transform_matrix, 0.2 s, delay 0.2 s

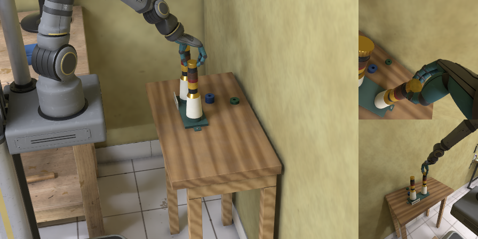R 476 113 225, -1 1 -100, 99 -12 -1, 25, tips 12 20 104, 20 58 105, 5 58 105. Base. Camera 172 -1542 1129, 13 82 -55, 98 -18 -5
matrix: 0.121 0.993 -0.011 0.476 0.993 -0.121 0.012 0.113 0.011 -0.012 -1.000 0.225; gripper: 0.025; thumb: 0.012 0.020 0.104; index: 0.020 0.058 0.105; middle: 0.005 0.058 0.105
base: 0.000 0.000 0.000

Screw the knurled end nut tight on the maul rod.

matrix: 0.775 0.632 -0.004 0.476 0.632 -0.775 -0.002 0.113 -0.004 0.000 -1.000 0.225; gripper: 0.010; thumb: 0.015 0.036 0.100; index: 0.019 0.050 0.103; middle: 0.005 0.050 0.103
